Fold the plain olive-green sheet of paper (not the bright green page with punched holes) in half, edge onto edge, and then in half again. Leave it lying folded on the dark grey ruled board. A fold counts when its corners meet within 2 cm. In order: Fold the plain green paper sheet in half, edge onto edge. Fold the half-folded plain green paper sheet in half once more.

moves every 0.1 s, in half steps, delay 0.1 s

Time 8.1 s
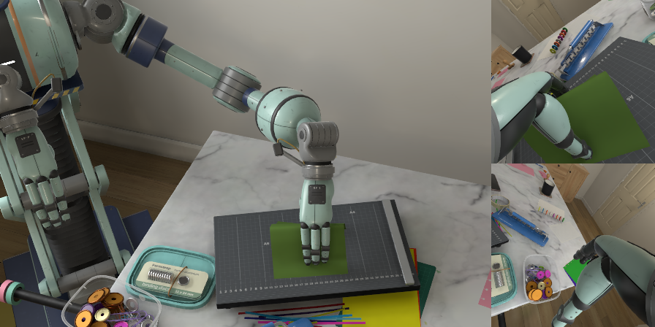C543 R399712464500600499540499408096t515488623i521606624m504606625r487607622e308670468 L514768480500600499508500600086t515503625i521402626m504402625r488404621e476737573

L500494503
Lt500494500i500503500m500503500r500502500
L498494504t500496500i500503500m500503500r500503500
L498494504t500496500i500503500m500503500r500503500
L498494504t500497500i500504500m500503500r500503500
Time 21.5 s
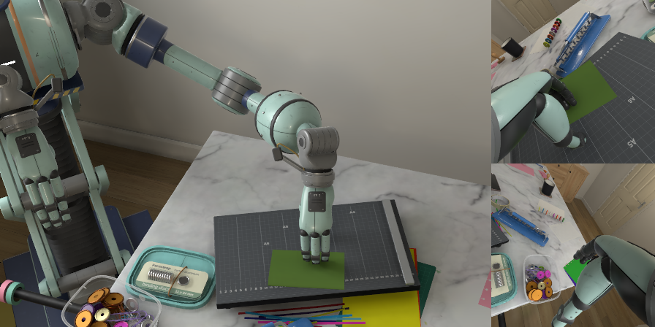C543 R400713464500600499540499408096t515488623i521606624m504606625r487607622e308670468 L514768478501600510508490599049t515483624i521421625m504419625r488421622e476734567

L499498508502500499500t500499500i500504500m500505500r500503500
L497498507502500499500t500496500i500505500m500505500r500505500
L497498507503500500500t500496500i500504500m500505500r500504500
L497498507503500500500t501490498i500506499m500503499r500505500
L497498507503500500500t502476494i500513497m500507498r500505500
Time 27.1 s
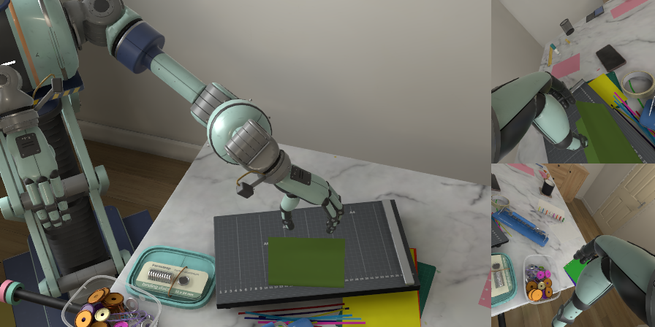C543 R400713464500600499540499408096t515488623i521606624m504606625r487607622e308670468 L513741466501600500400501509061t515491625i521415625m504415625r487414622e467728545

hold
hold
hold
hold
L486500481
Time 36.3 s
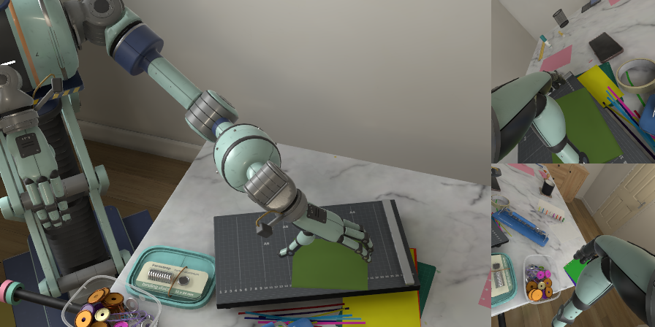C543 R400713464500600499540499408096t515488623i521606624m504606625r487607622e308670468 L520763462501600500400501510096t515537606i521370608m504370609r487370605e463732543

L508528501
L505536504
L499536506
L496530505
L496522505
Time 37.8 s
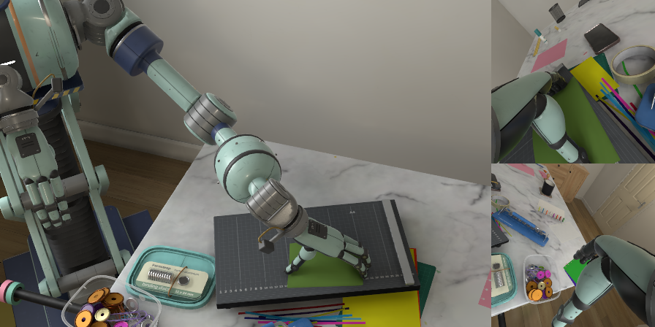C543 R400713464500600499540499408096t515488623i521606624m504606625r487607622e308670468 L520773462501600500400501510096t515526614i521377612m504376612r487377611e462734544

L494496505i500503502r500502502
L494494505t500496502i500503502m500502501
L492494506t500496502i500504502m500503502r500502502
Lt500495502i500504502m500503502r500503502
Lt500495502i500504502m500503502
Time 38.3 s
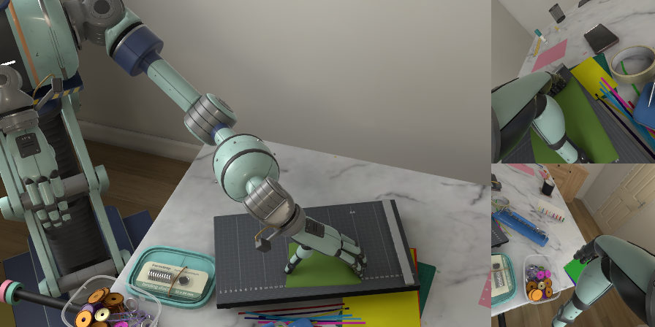C543 R400713464500600499540499408096t515488623i521606624m504606625r487607622e308670468 L519772462501600500400501510096t515521617i521381614m504379614r487380614e462735544

L496498505i500504503m500502502r500502501
Lt500496502m500502502r500502501
L496498505t500496502i500504503m500502502r500503502
Lt500494502i500505503m500503502r500503502
Lt500494502m500503502r500503502
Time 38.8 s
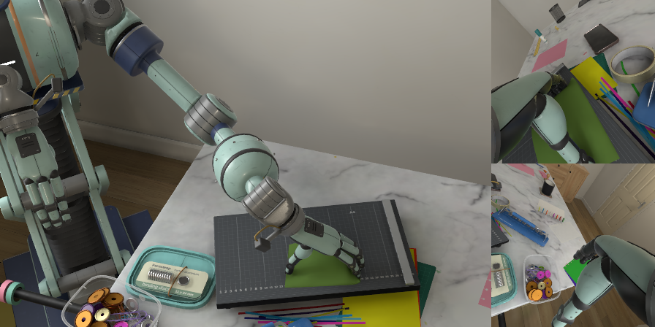C543 R400713464500600499540499408096t515488623i521606624m504606625r487607622e308670468 L519772462501600500400501510096t515517619i521384617m504383617r487384616e462735544

Lt500494502i500505502m500503502r500503502
Lt500494502i500505502
Lt500493502m500502501r500502501
Lt500493502i500504502m500502501
Lt500493502i500504502m500502501r500502501
Lt500493502i500504502m500502501
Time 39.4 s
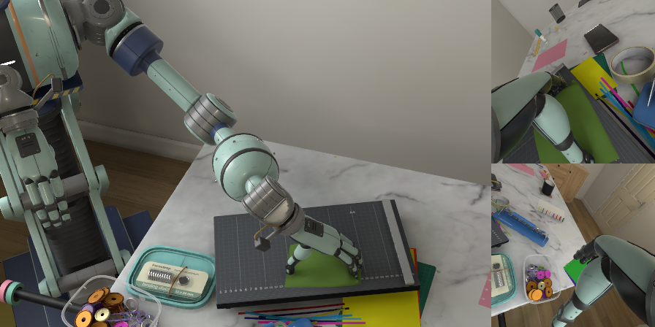C543 R400713464500600499540499408096t515488623i521606624m504606625r487607622e308670468 L518771462501600500400501510096t515514620i521389620m504387620r488388619e462735544

Lt500493502i500504502m500502501r500502501
L498500504
L502496503t499500500i500501500m500498500r500498499
L505490504t500507498i500497499m500496499r500495497
L508480504t501514494i500491495m500491496r500490494
L508472504t500510496i500495498m500496498r500496497
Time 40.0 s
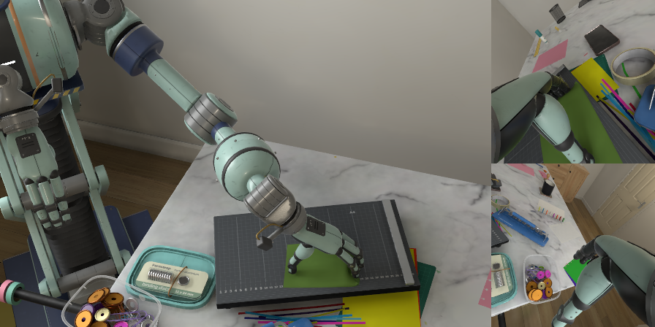C543 R400713464500600499540499408096t515488623i521606624m504606625r487607622e308670468 L520770462501600500400501510096t515516620i521388620m504386620r488386618e462734544

L505470504t497506496i500495497m500495497r500495497
L505472504t499503498
L506478505t500506496i500494496m500495496r500494496
L506486505t501508494i500492494m500493494r500492494
L501492504t501508493i500491493m500491493r500492493
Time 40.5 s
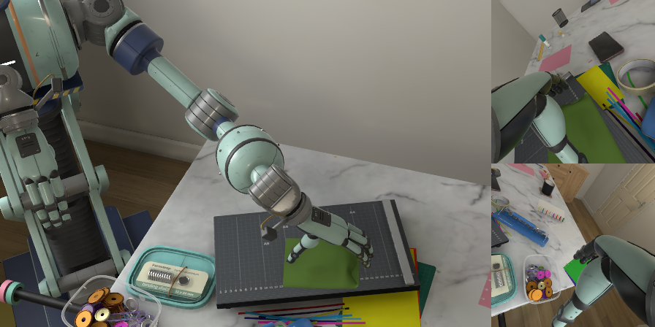C543 R400713464500600499540499408096t515488623i521606624m504606625r487607622e308670468 L522764462501600500400501510096t515528614i521379614m504378615r488377612e463730543

Lr500494494
Lt500503497i500497497r500497497
hold
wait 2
L496494505t500497503i500502502m500503502r500503502
L496492505t500495505i500505504m500506504r500505505
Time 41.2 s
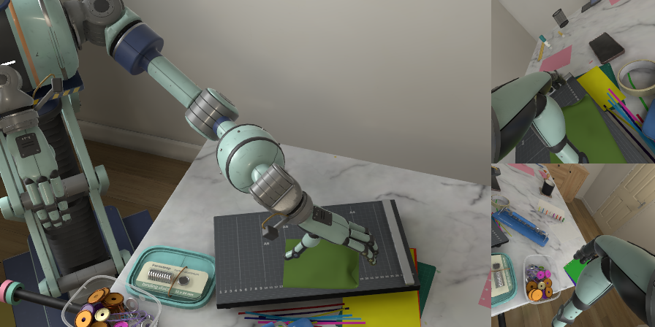C543 R400713464500600499540499408096t515488623i521606624m504606625r487607622e308670468 L522763462501600500400501510096t515536607i521371608m504370609r487370605e464730542

L496490505i500505504m500506504r500505504
Lt500496503i500505504m500505504r500505504
L496494505t500497502i500504504m500504504r500506504
L495494506500502500500t500496503i500504504m500504504r500505504
Lt500496503i500505504m500505504r500505504
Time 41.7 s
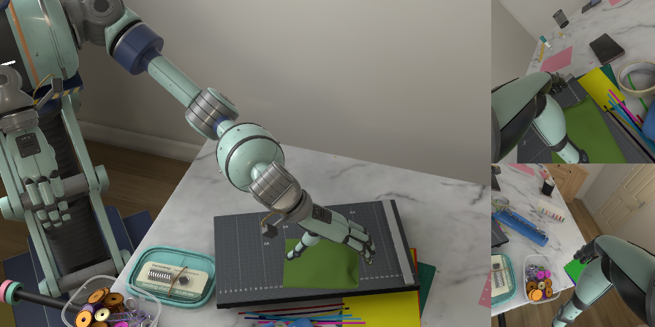C543 R400713464500600499540499408096t515488623i521606624m504606625r487607622e308670468 L522762462501600500400501510096t515529613i521378614m504378615r488378612e464729542

L496496505t500497502i500507504m500506504r500505503
L495494504t500495503i500506504m500506504r500505503
Lt500497501i500506503m500505503r500505503
L495496504t500497502i500505503m500504503r500504503
L496494505t500496502i500505503m500504502r500504503
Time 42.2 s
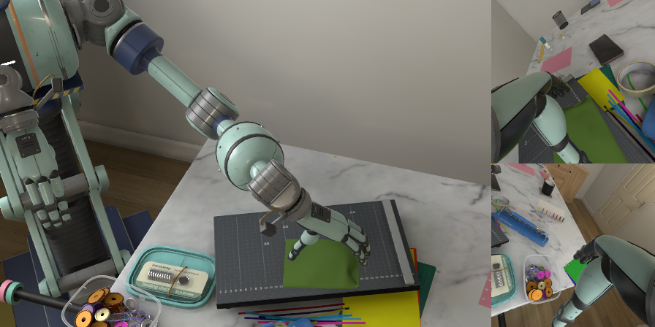C543 R400713464500600499540499408096t515488623i521606624m504606625r487607622e308670468 L522761462501600500401501511096t515523617i521387620m504386621r488386617e464729542

L495494506i500504503m500504502r500504503
Lt500497502
Lt500497502r500502501
Lt500496502
Lt500495502i500503501m500502501
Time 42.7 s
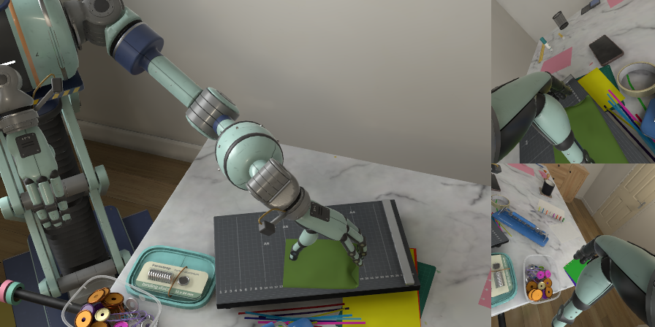C543 R400713464500600499540499408096t515488623i521606624m504606625r487607622e308670468 L521761462501600500401501511096t515518620i521392623m504391624r488391621e464729543

Lt500499501r500503501
Lt500497502m500503501
L495496504i500501501m500501500
Lt501491502i500504501m500503500
Lt500499500i500499499m500501500
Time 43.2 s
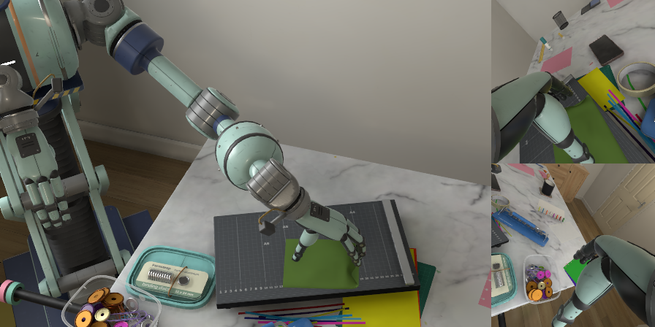C543 R400713464500600499540499408096t515488623i521606624m504606625r487607622e308670468 L521761462501600500401501511096t515513623i521395624m504394625r488394622e464729542

Lt500492502i500503501m500505500r500503500
Lt500501500i500497499m500502500
L496498505t500498501r499500500
Li500499499m500501500r500502500
L496498505t500494501m500502500r500503500
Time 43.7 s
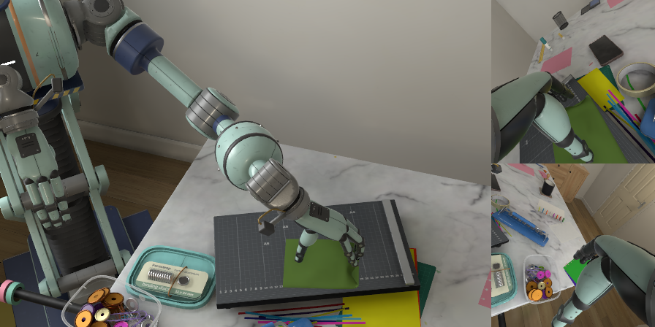C543 R400713464500600499540499408096t515488623i521606624m504606625r487607622e308670468 L521760462501600500401501511094t515508624i521400626m504398625r488396622e464729542

Lt500499500i500496499r500500499
L496498505t500498499i500498498m500503500r500502500
Lt500500499i500499499m500503500r500503500
L496498505i500502499r500504500
Lt500496500i500501500m500502500r500504500
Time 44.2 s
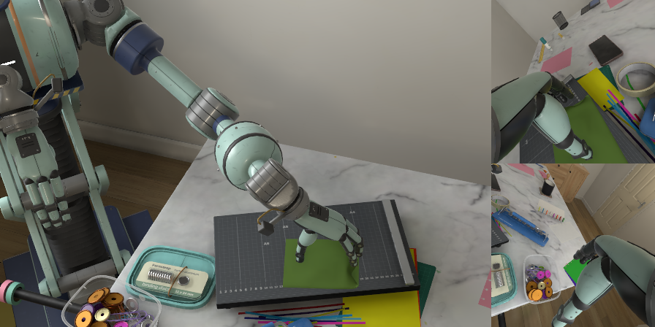C543 R400713464500600499540499408096t515488623i521606624m504606625r487607622e308670468 L521760462501600500401501511087t515504624i521401626m504401625r488400622e464729542

L496498505t500498500r500501500
Lt500497500i500504500m500504500r500503500
L496500505t500496500i500502500m500501500r500503500
L494500505t500491501i500504501m500503500r500503500
Lt499500500i500501500
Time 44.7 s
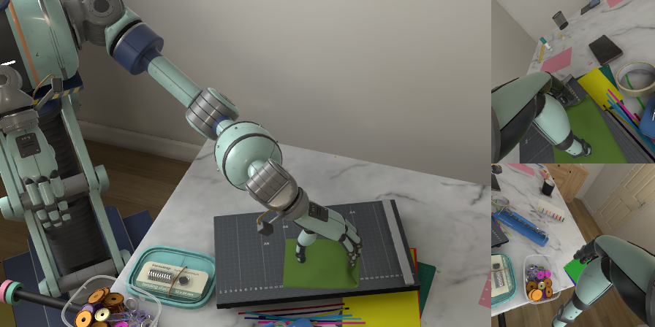C543 R400713464500600499540499408096t515488623i521606624m504606625r487607622e308670468 L520761462501600500401501511079t515498624i521405625m504405625r488405622e464730543

Lt500503500
Lt500502499i500498499m500502500r500502500
Li500502500m500502500
L496500505t500497500i500502500r500502500
Lt500500501i500503500
Lt500498500i500501500m500502500r500502500
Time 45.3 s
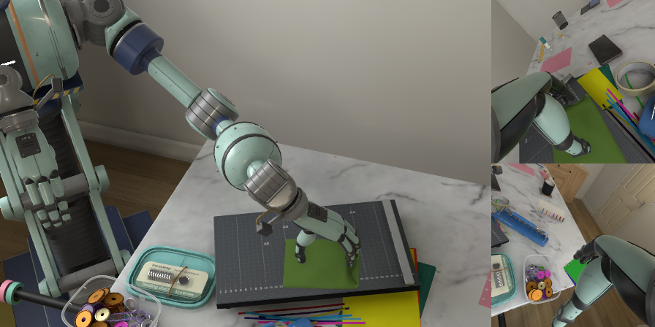C543 R400713464500600499540499408096t515488623i521606624m504606625r487607622e308670468 L520761462501600500401501511074t515497624i521407625m504408625r488408622e464730543

Lt500499500m500500501r500502500
L496500505t500495500i500502500m500501500r500504500
Lt500499500i500501500m500502500r500501500
L496500505t500497500i500504500m500505500r500504500
L495500504t500497500i500505500m500505500
Lt500496500m500505500r500505500
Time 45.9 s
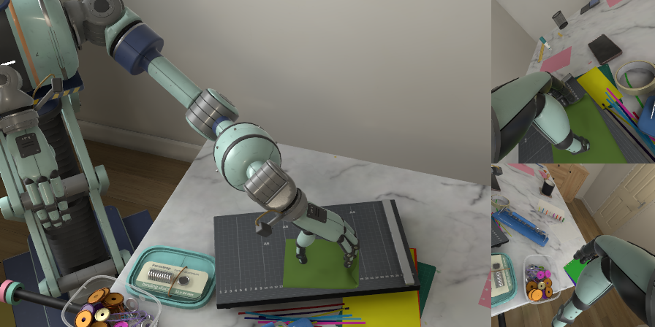C543 R400713464500600499540499408096t515488623i521606624m504606625r487607622e308670468 L520761462501600500401501511068t515494625i520410625m504411625r488412622e464730543

L496500505t500496500i501505500m500504500
L496500505i500502500m500501500r500504500
L496500505t500492500i500505500m500502500
L496500505t500499500i500502500m500503500r500502500
L496500505t500497500i500505500m500505500r500503500
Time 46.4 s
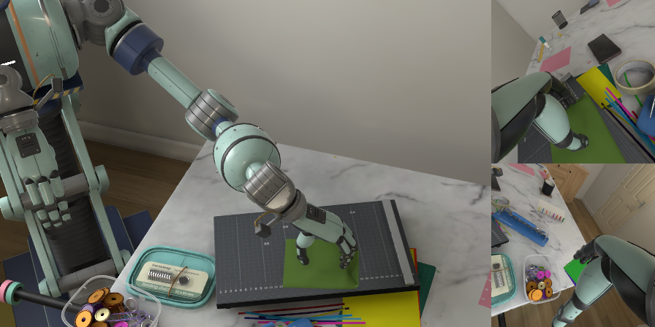C543 R400713464500600499540499408096t515488623i521606624m504606625r487607622e308670468 L519762461501600500401501511056t515487625i521417625m504417625r488418622e463731543

L495500504t500497500i500502500m500502500r500505500
L495502504t499500500i500501500m500501500r500501500
Lt500498500i500503500m500504500r500503500
L496500505t500496500i500505500m500505500r500504500
L495500506i500505500m500505500r500505500
